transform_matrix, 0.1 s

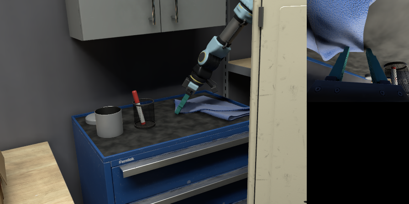R 709 -385 17, 52 5 -85, -10 100 -1, 43. Camera 340 890 471, 34 -89 -30, -94 -34 -6
matrix: -0.846 -0.097 0.525 0.709 -0.086 0.995 0.045 -0.385 -0.526 -0.007 -0.850 0.017; gripper: 0.043

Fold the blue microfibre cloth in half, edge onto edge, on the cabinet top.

matrix: -0.847 -0.097 0.523 0.708 -0.086 0.995 0.046 -0.389 -0.525 -0.006 -0.851 0.014; gripper: 0.025
